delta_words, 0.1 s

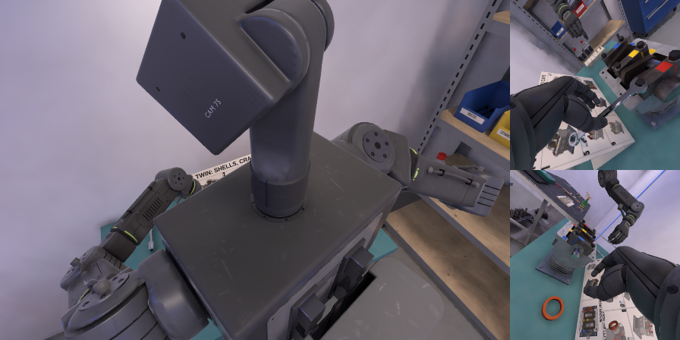R 175 735 569, -25 97 -6, -94 -25 -23, 11, tips 12 23 105, 13 56 105, 6 37 62, -8 34 55, -18 33 50. L -159 734 529, 1 100 -3, -93 0 -36, 26, tips 13 -20 105, 17 -59 106, 3 -59 106, -11 -59 102, -23 -61 92. Base. Camera 976, -3 72 70, 100 4 0

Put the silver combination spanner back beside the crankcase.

R right 0t500500500i500500500m500500500r500500500l500500500 L down 2 tipaway 0t500500500i500500500m500500500r500500501l500500500 B500500500
